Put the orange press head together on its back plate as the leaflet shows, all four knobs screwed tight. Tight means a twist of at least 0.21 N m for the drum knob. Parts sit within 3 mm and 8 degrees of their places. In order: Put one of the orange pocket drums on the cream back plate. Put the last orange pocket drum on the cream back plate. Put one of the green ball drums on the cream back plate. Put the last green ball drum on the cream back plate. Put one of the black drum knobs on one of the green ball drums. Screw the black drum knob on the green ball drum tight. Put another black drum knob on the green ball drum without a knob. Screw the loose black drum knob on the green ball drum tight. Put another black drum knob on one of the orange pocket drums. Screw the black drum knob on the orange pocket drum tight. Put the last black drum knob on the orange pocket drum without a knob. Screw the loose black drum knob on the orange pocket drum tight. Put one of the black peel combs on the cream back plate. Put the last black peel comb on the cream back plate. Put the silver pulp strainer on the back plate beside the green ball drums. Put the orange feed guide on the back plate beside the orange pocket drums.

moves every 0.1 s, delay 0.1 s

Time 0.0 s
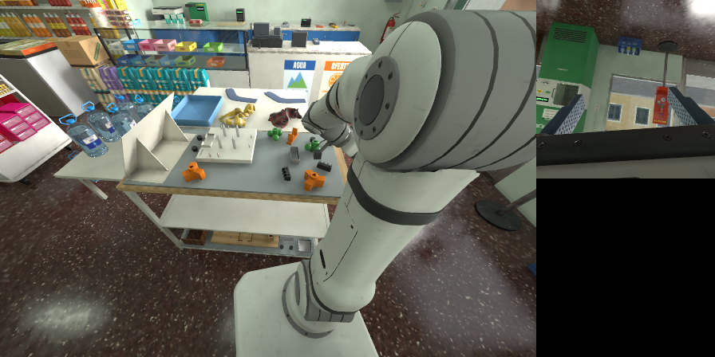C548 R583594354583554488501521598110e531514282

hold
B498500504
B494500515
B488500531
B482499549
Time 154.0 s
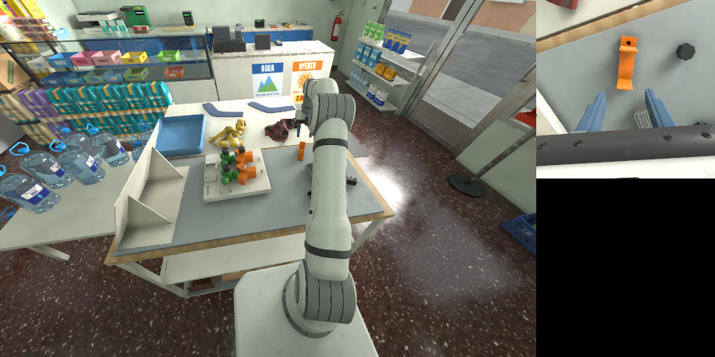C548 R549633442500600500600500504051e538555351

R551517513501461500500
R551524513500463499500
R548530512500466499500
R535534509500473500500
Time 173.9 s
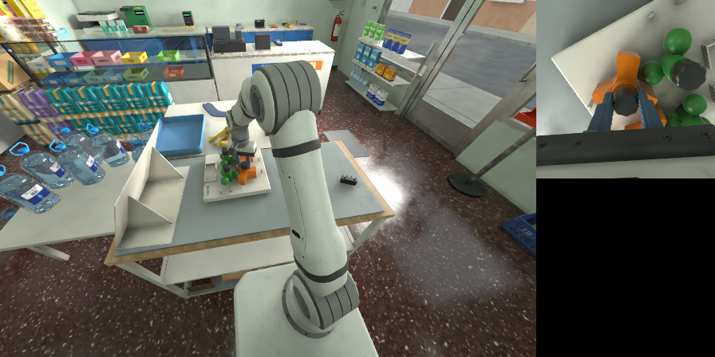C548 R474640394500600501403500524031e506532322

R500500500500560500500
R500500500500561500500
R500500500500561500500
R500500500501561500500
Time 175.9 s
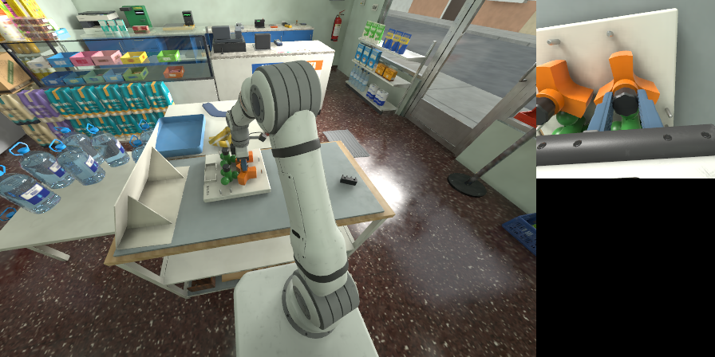C548 R474640394500600501505501400031e506532322

R500500500500513500500
hold
hold
R500500500500500500515
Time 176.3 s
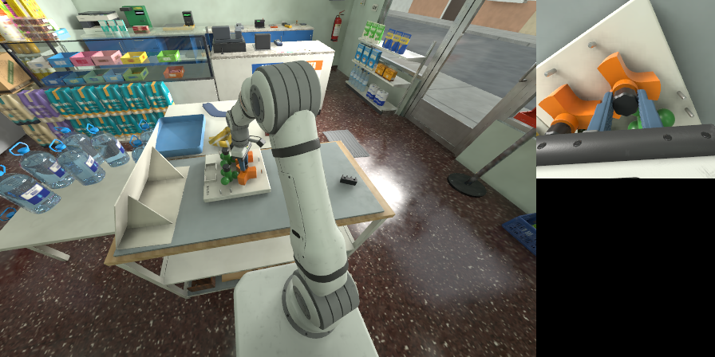C548 R474640394500600501475501403031e506532322

R500500500500500500510
hold
hold
R500499499500496500500
R500499499500475500500
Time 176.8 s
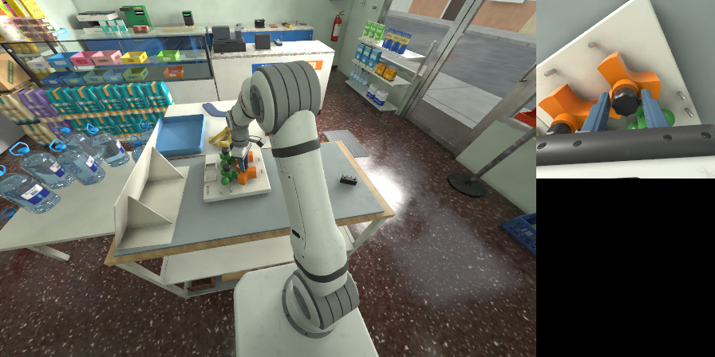C548 R474640394500600501475501403041e506532322

R500500500500452500500
R500500500500441500500
R500500500500440500500
R500500500500440500500
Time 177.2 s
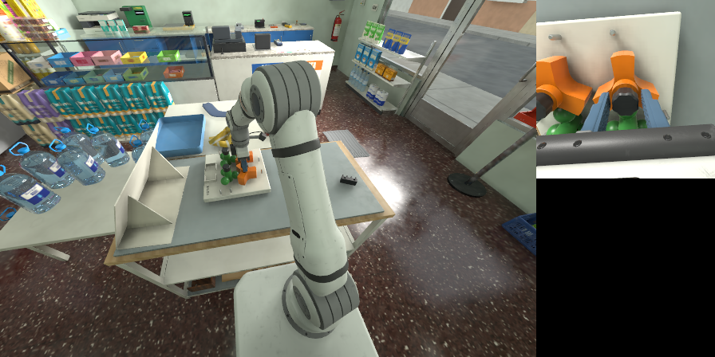C548 R474640394500600501532501405041e506532322

R500500500500439500500
R500500500500439500500
R500499500500439500500
R500499500500439500500
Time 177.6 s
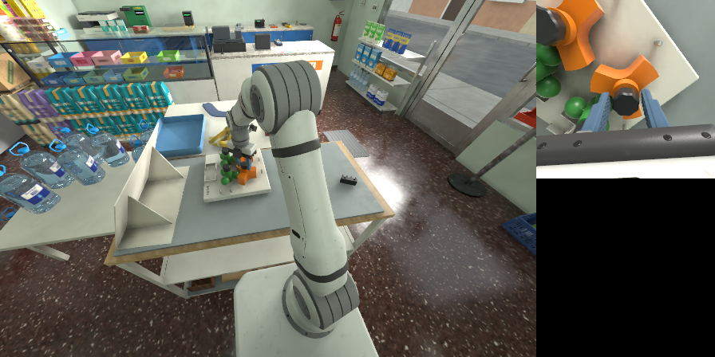C548 R474640394500600501594500465041e506532322

R500500500500439499500
R500500500500439499500
R500500500500439500500
R501500500500439500500
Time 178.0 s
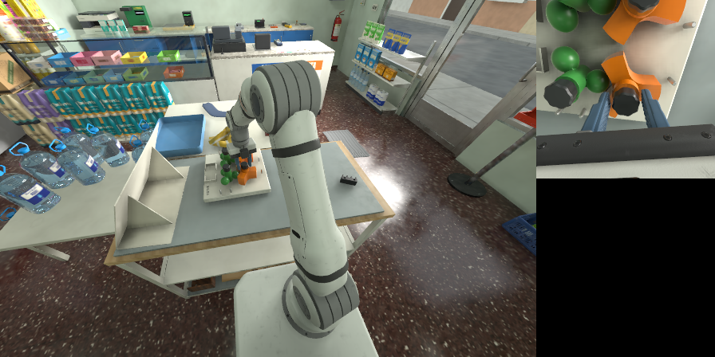C548 R474640394500600501586499551041e506532322

R501500499500443500500
R500500499500463499500
R500500500500484500477
hold
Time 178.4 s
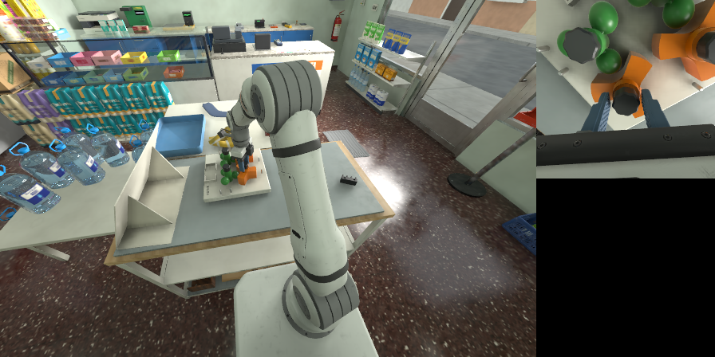C548 R474640394500600501528499596041e507532322

hold
hold
R500499500500504500500
R500499500500525500500
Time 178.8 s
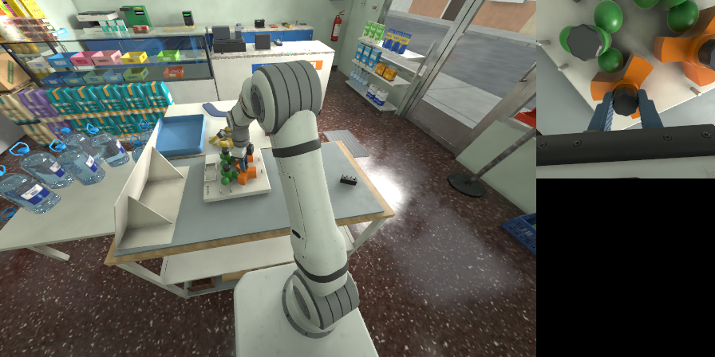C548 R474640394500600501524499597031e507532322

R500499500500547500500
R500499500500558500500
R500499500500560500500
R500499500500561500500
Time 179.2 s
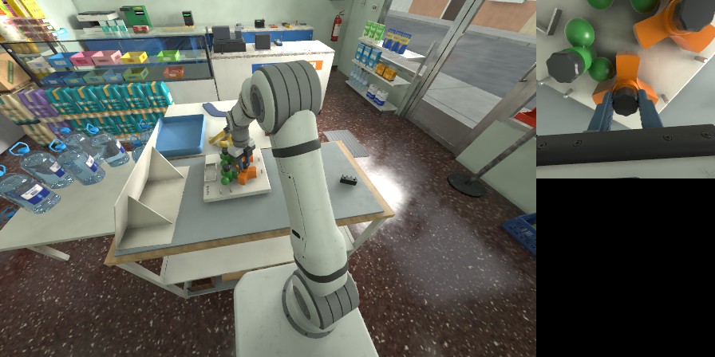C548 R474641394500600501572499569031e507532322

R500499500500561500500
R500499500500561500500
R500499500500561500500
R500499500500561500500
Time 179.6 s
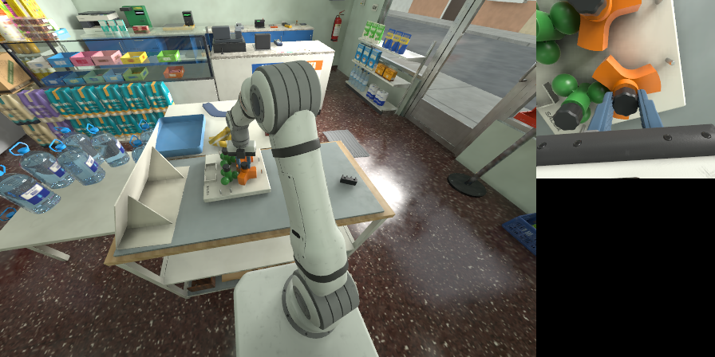C548 R474641394500600501599500487031e506532322

R500499500500561500500
R500499500500561500500
R500499500501561500500
R501499500501561500500
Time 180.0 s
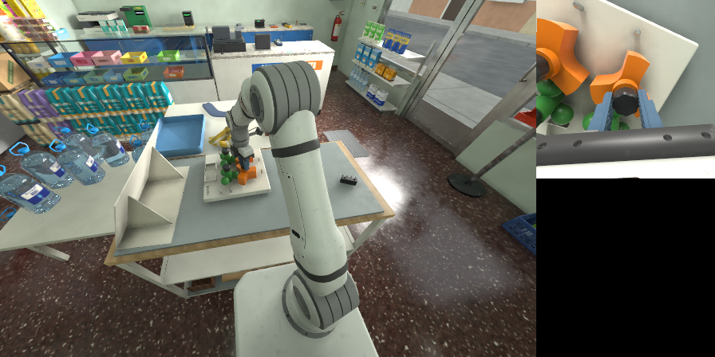C548 R474641394500600501552500415031e506532322

R501499500501557500500
R501499500501538500500
R501499500501516500500
R501499500501505500500
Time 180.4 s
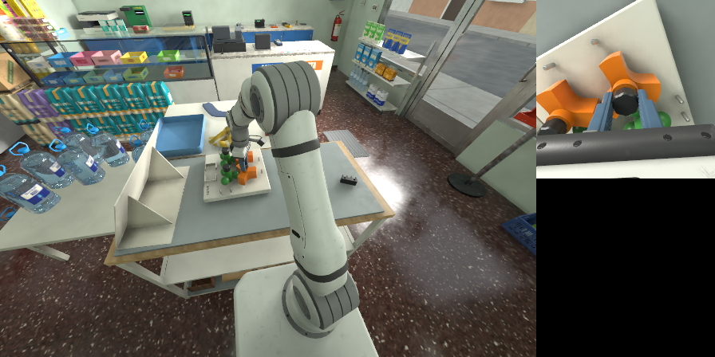C548 R474641394500600500480500402031e506532322

hold
hold
R500500499500501500514
R500500499500501500510
hold
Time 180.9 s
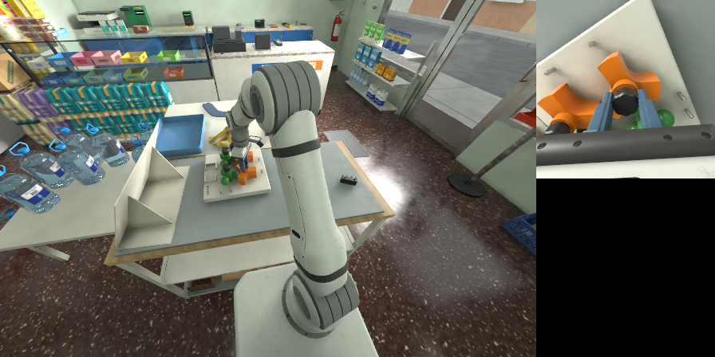C548 R474641394500600501477501403031e506532322

hold
R500499500
hold
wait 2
R502485499
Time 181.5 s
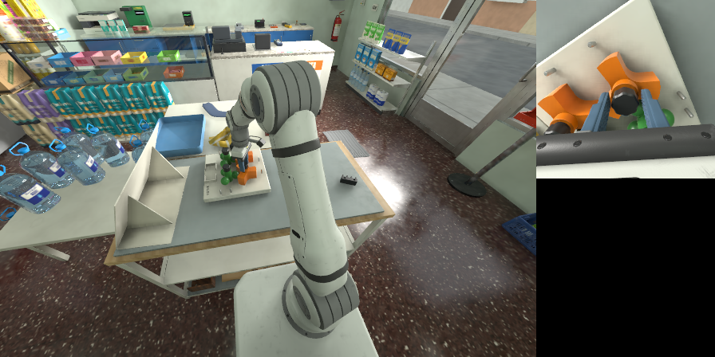C548 R474640394500600501476501403041e506532322

R506471497500499499540
R524469489501495498540
R544479480501492496540
R556489475502489494540
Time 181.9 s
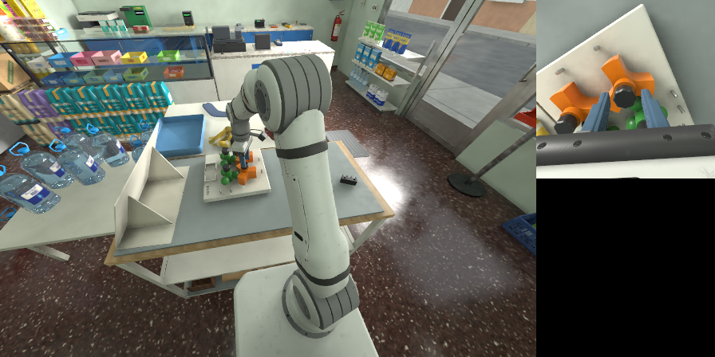C548 R478632392502600502479502402042e510528317

R558495474502487493540
R559501474501486492500
R560504475501485491500
R560507476501484491500
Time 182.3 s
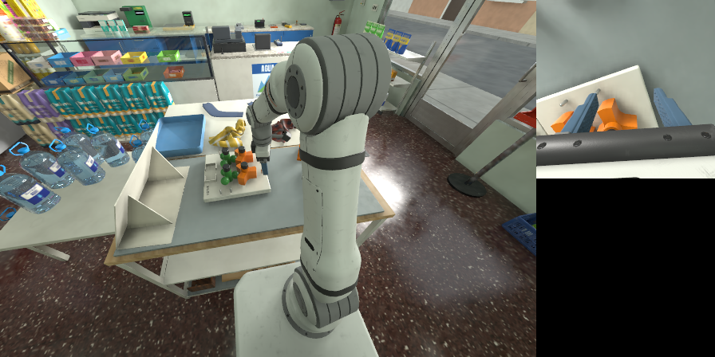C548 R502629382510599505497506400078e520520304

R559510477500484490500
R559515478500485490500
R558519480500486490500
R555525483499487491500
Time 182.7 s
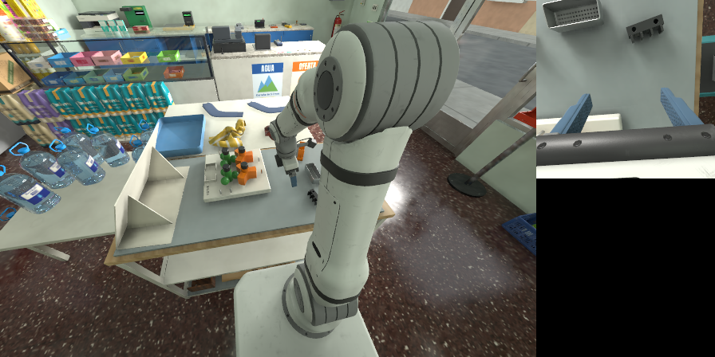C548 R527633372521597510520505402091e526517295

R550531487499488492500
R539534493499491494500
R525531497499494496500
R512519500
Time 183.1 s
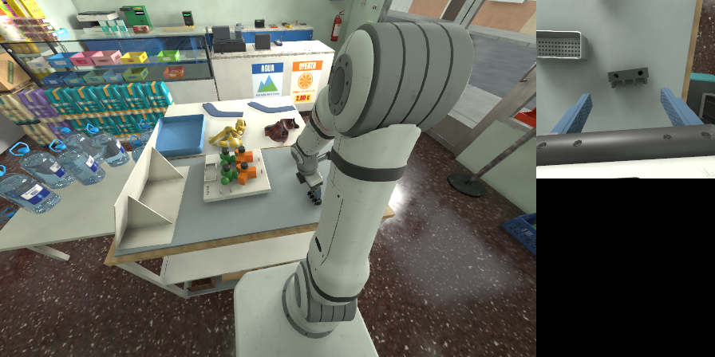C548 R547645366530595513536501407091e530518299

hold
hold
R500499500500500499500
hold
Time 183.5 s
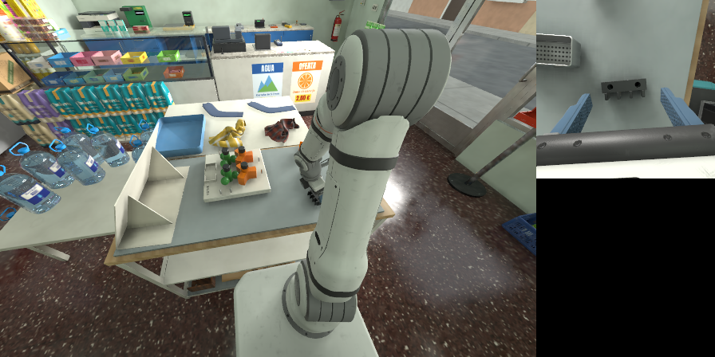C548 R550650366531594513539500408091e531519304

hold
R503510502
R505520505501500500500
R507523506
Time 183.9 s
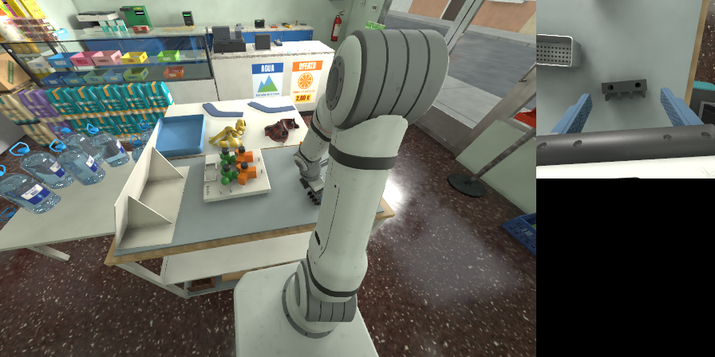C548 R551651367532594513539500408091e531520306

R507520504
R506518502500500499500
R505517502
R503510501
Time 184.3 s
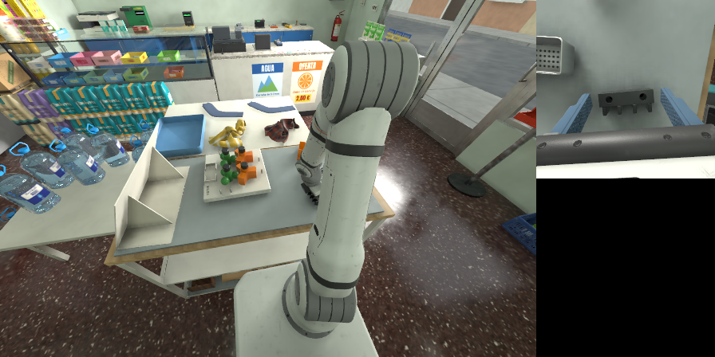C548 R553661368532594514539500408091e532524315

R502503500
hold
hold
R500500500500500500467
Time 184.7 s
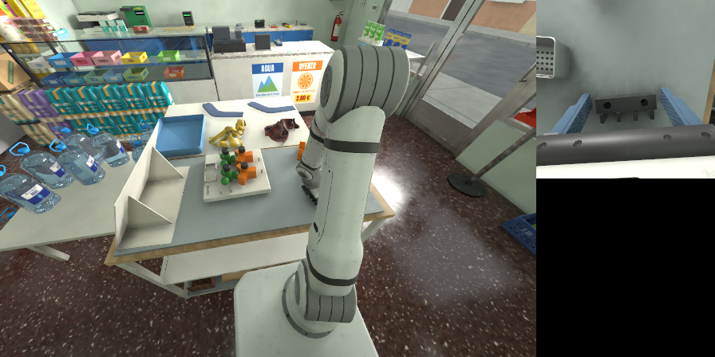C548 R554663369532594513539500408091e533526318

hold
hold
hold
hold
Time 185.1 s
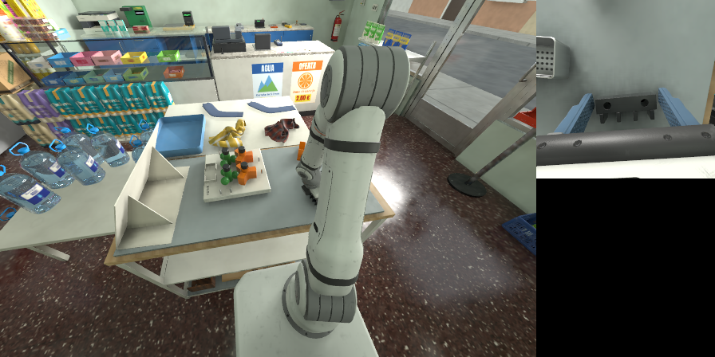C548 R554663368532594513539500408081e533526318

hold
R499496501
R495481503500498501500
R488465507500496501500
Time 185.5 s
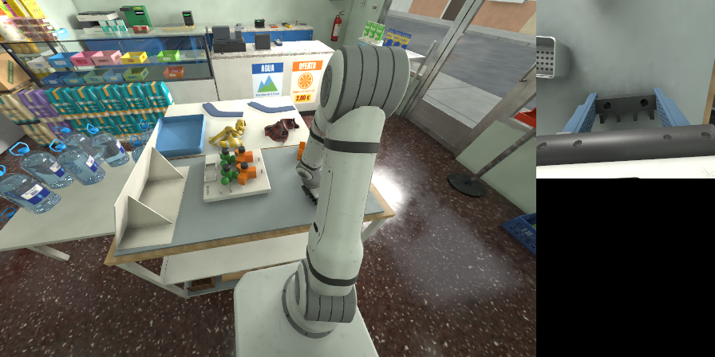C548 R554663369532594513539500408072e533526317

R475458514499492501500
R463459522498489501500
R454464528497487502500
R451468530498485503500
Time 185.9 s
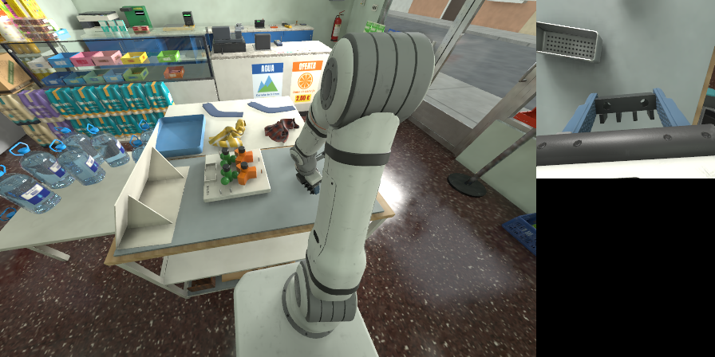C548 R545647374530594516548499412072e529520306

R449473531498483503500
R447476532498482502500
R446478533499481502500
R446480533499480502500
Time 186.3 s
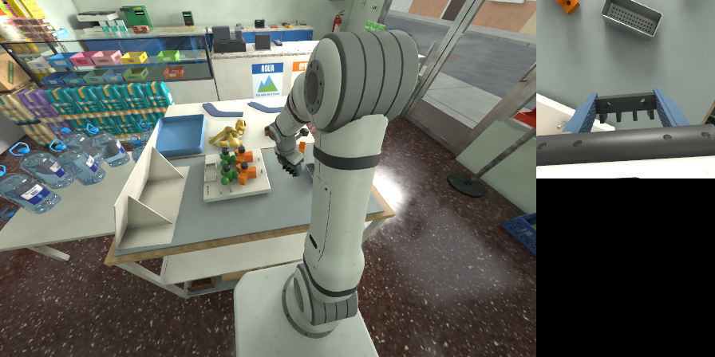C548 R523635387523596519568498426072e524520305

R446482533500480502500
R445485534500479502500
R444487535501479501500
R444489534501479501500
